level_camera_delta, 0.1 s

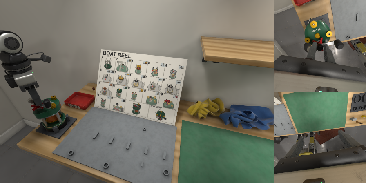R 396 119 159, 0 100 0, 97 0 -23, 110. L -373 315 389, 0 100 0, 68 0 -74, 24. Base. Head 13 36. Camera 481, 0 58 81, 100 0 0

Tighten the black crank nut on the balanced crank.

R500500500 L500500500500495500476 B500500500
